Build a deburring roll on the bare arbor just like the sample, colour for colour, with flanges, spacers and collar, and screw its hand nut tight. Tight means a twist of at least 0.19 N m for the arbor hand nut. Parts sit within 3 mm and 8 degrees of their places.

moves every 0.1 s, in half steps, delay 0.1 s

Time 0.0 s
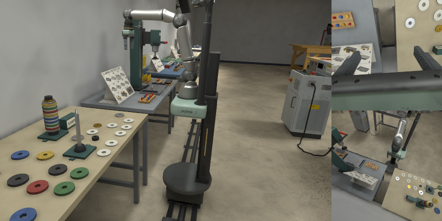C519 R431536684500600500479500402110e521486673

hold
B500501503
B500503510
B500506519
B500509529
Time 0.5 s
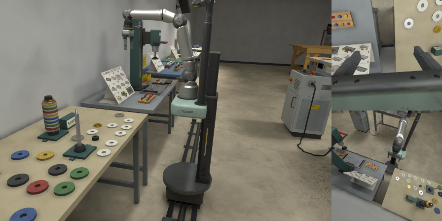C519 R431536680500600500481500402110e520486672

B500512538
B501515547
B502518554
B502521561
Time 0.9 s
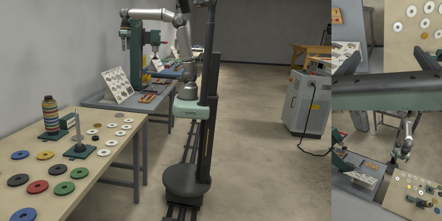C519 R429536659500600500493500400110e519486664

B503523567
B506524571
B507524574
B508525577
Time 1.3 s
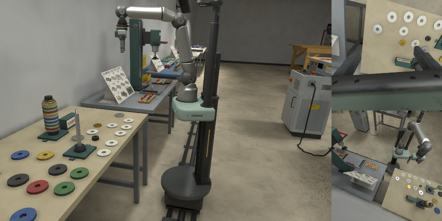C519 R430536623500600500514500401110e518486647

B510526579
B512525578
B514523577
B514522574
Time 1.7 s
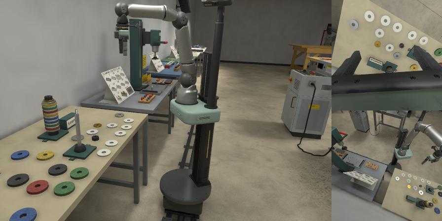C519 R439536583500600500538500408110e518486628

B514520571
B512515566
B505506560
B500500554
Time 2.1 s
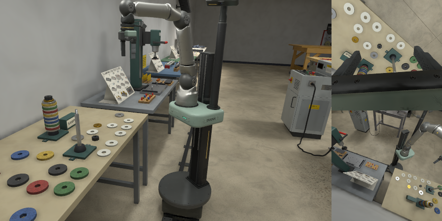C519 R452536551500600500557500418110e520486611

B499499546
B500500537
B500500529
B500500520
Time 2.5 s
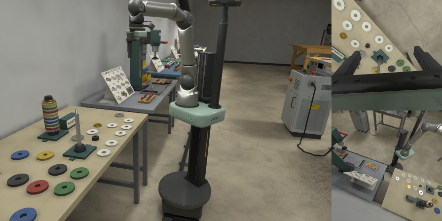C519 R463536540500600500567500426110e523486608

B500500509
hold
hold
hold
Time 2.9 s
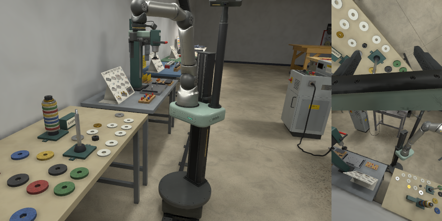C519 R466536539500600500569500428110e524486607

hold
R490512503500500500474
R479526505500504500500
R468538505503514497500
R464546505504522495500
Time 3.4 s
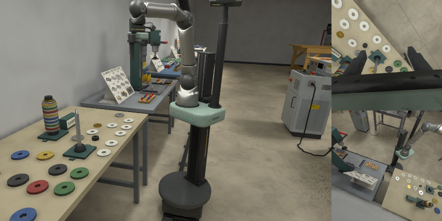C519 R463539539500600500568500427084e523486606

R457552505505530493500
R457552507505534491500
R457550505505536491500
R462550504504536491500
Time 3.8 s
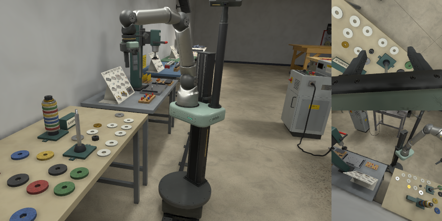C519 R454550540506600503551500414084e517489600

R464548505504536491500
R464544505504536491500
R464542503502536490500
R466542504502536490500
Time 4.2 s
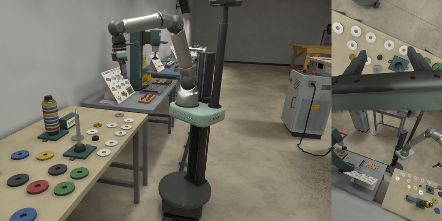C519 R446560541514599504525500403084e509493594

R466540504501536492500
R467538502499536491500
R469538503498534489500
R466538504500536489500
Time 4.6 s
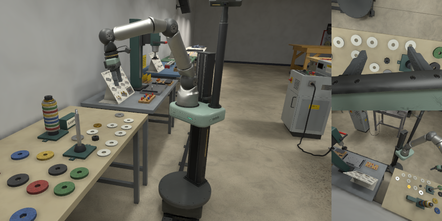C519 R438569542522597499497500400084e501498590

R466538504499536491500
R469538503497536492500
R469536503495536492500
R469536503495536490500
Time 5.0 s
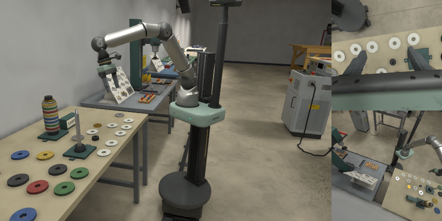C519 R431578542529595491470500405084e493503588

R468536505495536490500
R469536503495534492500
R469536503494534493500
R466536504494536493500
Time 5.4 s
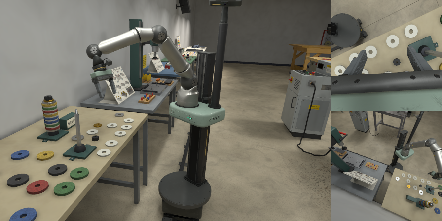C519 R424586543532592479445501417084e486508587

R468536505492536493500
R468536505492536493500
R468536505491536495500
R466536504491536495500
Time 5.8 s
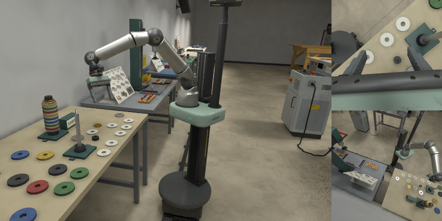C519 R417594544530589466424501435084e481511589

R468536505491536496500
R468538505491536496500
R467536507491536496500
R466538506491536496500
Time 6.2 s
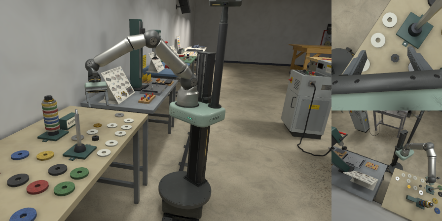C519 R410602545522585453409500459084e477514591

R464540505490536498500
R466540506489536500500
R465540508489536500500
R463542507489536500500
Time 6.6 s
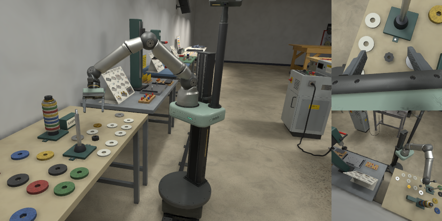C519 R402611546508581442401500486084e473517593

R463544507489536500500
R463544507489536500500e482518502
R460548508490536503500
R458550509490536503500
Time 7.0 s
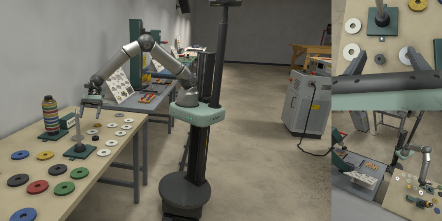C519 R393621548492576435401501513084e469520594

R456552509490536505500
R456554509490536505500
R460552510492530503500
R467542509494522504500
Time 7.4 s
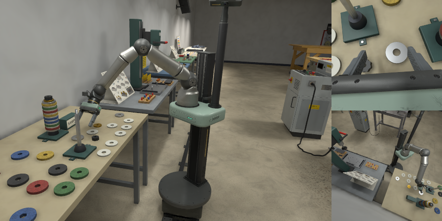C519 R384633550472570435408500540084e463527596

R481522504497512503500
hold
hold
hold
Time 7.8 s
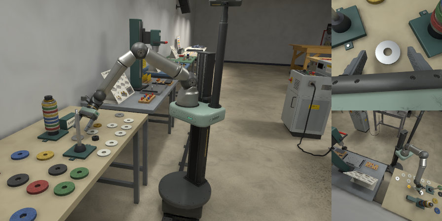C519 R379638551464568436413500549084e460531597

R491512484
R482526469
R483540472
R491542484
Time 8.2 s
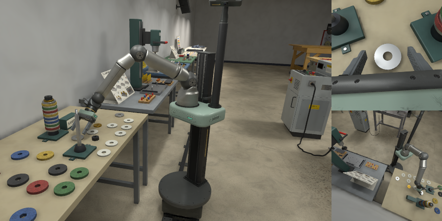C519 R376642547464568436413500549084e459535595

R497534492
R499524497
hold
hold
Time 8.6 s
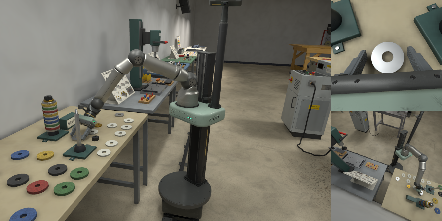C519 R376649545464568436413500549084e456541594

hold
hold
R500500500500502500460
R500500500500502500460
R500500500500500500460
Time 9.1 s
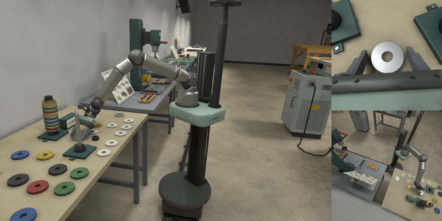C519 R376649545464568437413500550068e456541594

R500500500500500500490
R500494500500500500490
R501480498500500500490
R502460494
R506442490500498500500e525462490
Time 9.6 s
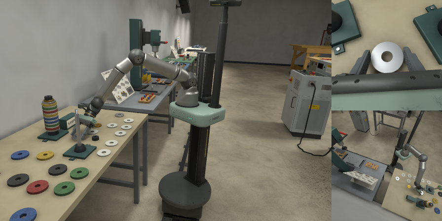C519 R376647545463568437413500550068e456540594

R509424482
R511408476500498500500
R513400473500496500500
R514402469
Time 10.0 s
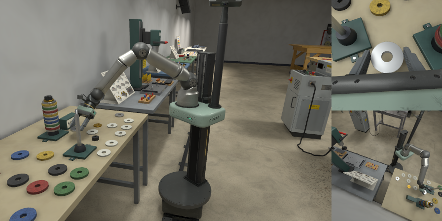C519 R378631541464568436413500549068e463529592

R516402463500496500500
R520404460500496500500
R521406457500496500500
R523408451500494500500
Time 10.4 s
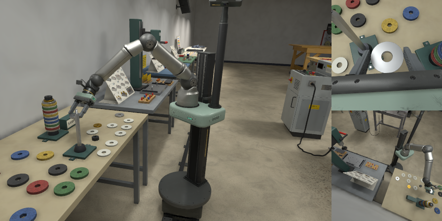C519 R381609534466568435412500547068e473517591

R525414446
R530422439500496500500
R532440433500496500500
R533468431
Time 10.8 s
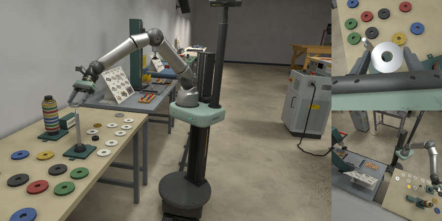C519 R387590522468568434410500544068e483510588

R527496442500498500500
R516514463
R507518483
R505510493
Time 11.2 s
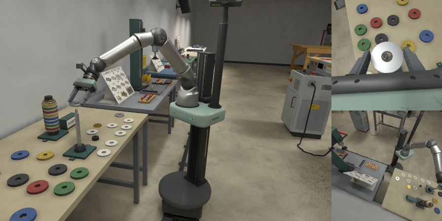C519 R393587510469568434409500542068e487510583

hold
hold
hold
R496506494
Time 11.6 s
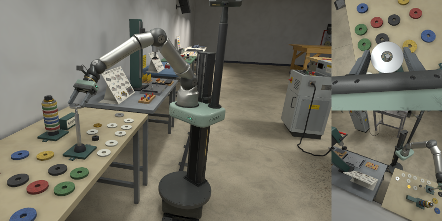C519 R394589509469568434409500542068e486511583

R494512489
R495516492
R499516497
R500522500e497508492
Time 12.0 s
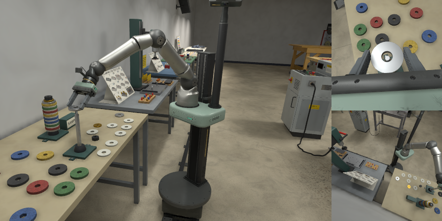C519 R393591507469568434409500542068e485513581

R500530500
R500540500
R499550502
R500566500
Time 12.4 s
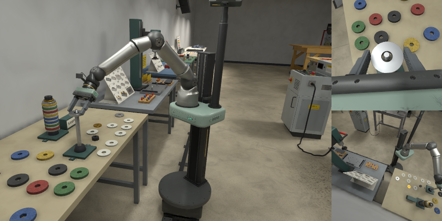C519 R393599507469568434409500542068e483515580

R500578500
R500588500
R500590500
R500590500
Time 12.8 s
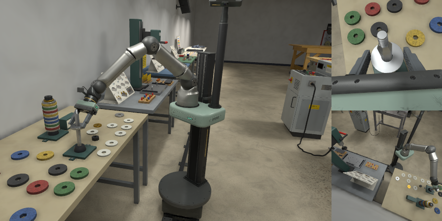C519 R393617507469568434409500542068e476522580

R500586500e468548490
R500572500
R500556500
R500538500
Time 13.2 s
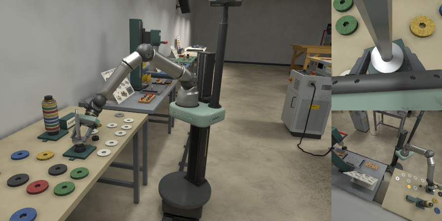C519 R393635507469568434409500542068e469532578

R500522500
R500510500
hold
hold
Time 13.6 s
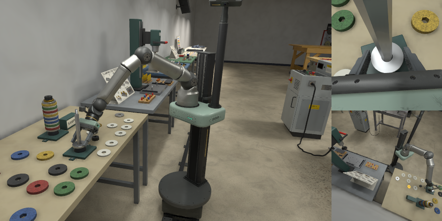C519 R393639507469568434409500542068e467536578

R500500500500500500525
hold
hold
hold
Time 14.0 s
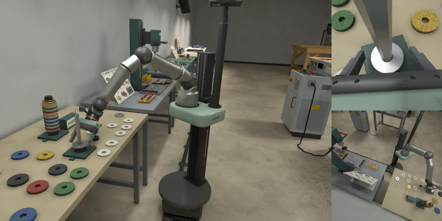C519 R393639507469568434409500542093e467536578

R502498501
R508488507
R518476515
R534462524500498500500
R548448525500496500500
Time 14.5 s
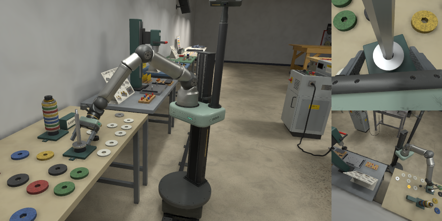C519 R395636509469568434409500542093e469532579

R562434524500494500500
R571428521500494500500
R576426519500492500500
R579428518501490498500
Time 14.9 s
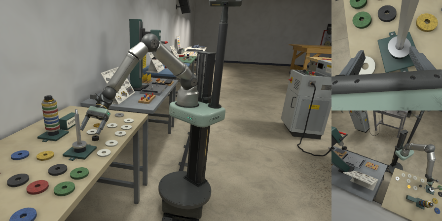C519 R408623515471568432408499539093e478516585

R582428517499490497500
R582426515498490499500
R580426514500490500500
R580428514500490500500
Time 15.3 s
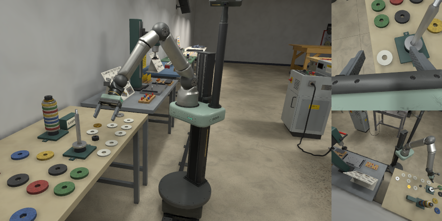C519 R425606519476567430405500532093e492501593

R580430514500490500500
R580430514501492498500
R583428513501492498500
R581432512500492500500
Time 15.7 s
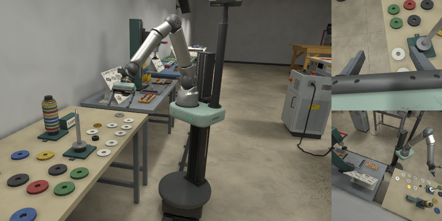C519 R443590522480567429404500526093e509490603

R571448510500494500500
R555466508500496500500
R531484503
hold
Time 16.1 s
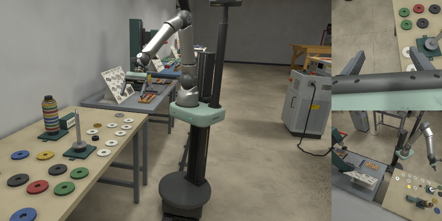C519 R458579525483567428402499522093e524485614

hold
R500500500
hold
B498498500
B494496500
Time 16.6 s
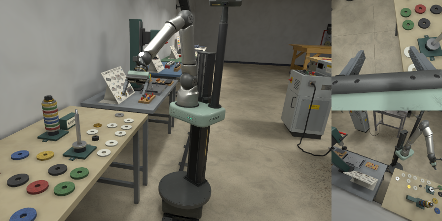C519 R460578525483567428402499522093e525485614

B489493500
B485490500
B481487500
B477484500
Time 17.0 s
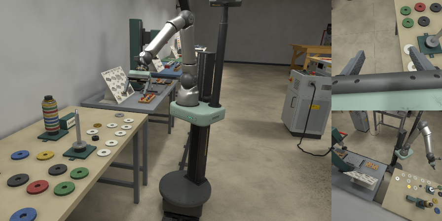C519 R461578530484567428402500522093e526485619

B473482500
B470479500
B466476500
B462475500
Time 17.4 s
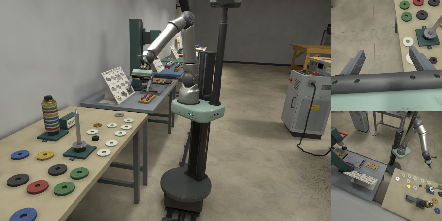C519 R464578544484567428402499522093e529485633

B459473500
B456470500
B453468500
B451466500
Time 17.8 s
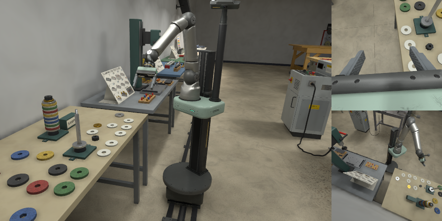C519 R468578565484567428402500522093e534485655

B449465500
B446464500
B444462500
B443461500
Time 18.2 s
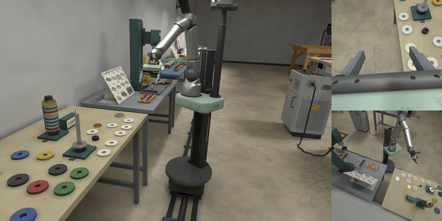C519 R474578592484567428402500522093e539485682

B442460500
B441460500
B441460500
B441459500
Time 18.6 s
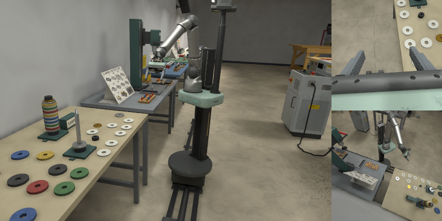C519 R481578623484567428402500522093e546485713

B440459500
B440460500
B441460501
B442460501
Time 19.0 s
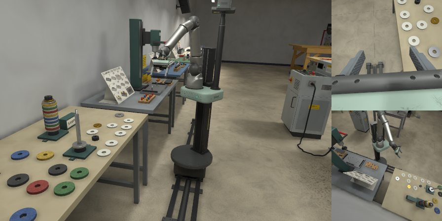C519 R487578655484567428402500522093e553485744

B443461500
B444462500
B446464500
B449466500
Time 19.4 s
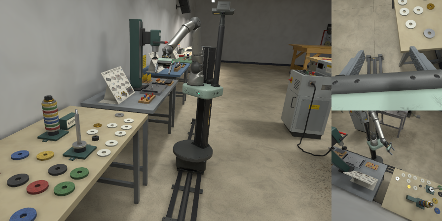C519 R494578685484567428402500522093e559485775

B451467500
B454468500
B456470500
B459473500
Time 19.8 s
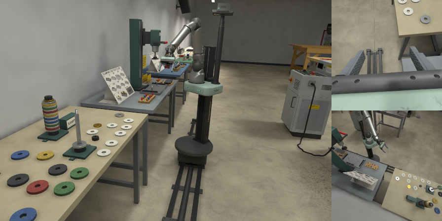C519 R499578712484567428402500522093e564485801

B463475500
B466477500
B470479500
B474482500
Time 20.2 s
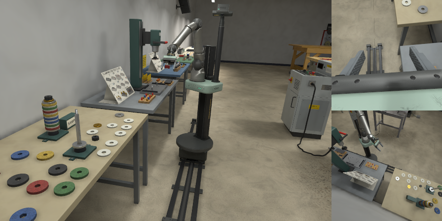C519 R504578732484567428402500522093e569485821

B477485500
B481487500
B486490500
B490493500
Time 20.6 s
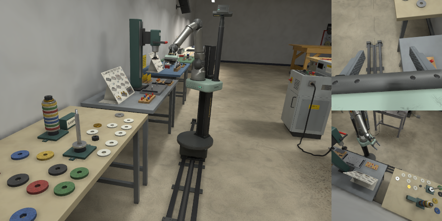C519 R506578744484567428402499522093e571485834

B494496500
hold
B497498500
B493496500
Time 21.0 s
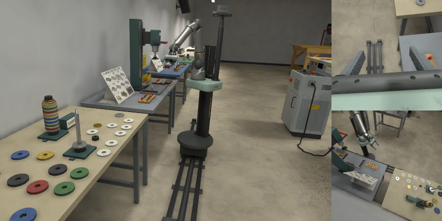C519 R507578748484567428402500522093e572485837

B489492500
B485489500
B480487500
B476484500
